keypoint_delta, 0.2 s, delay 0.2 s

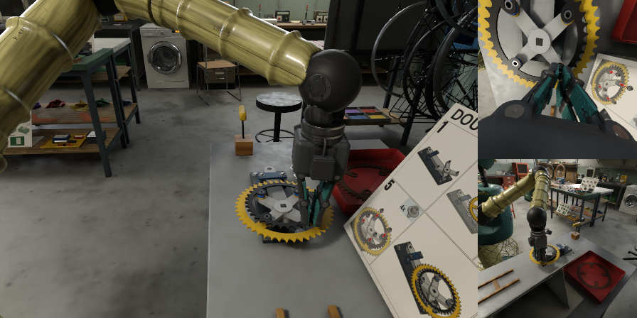R 130 346 438, 0 100 0, 100 0 -9, 8. Base. Camera 1312, 0 48 87, 100 0 0

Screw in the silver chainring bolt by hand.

R489501506514501516487501484 B500500500
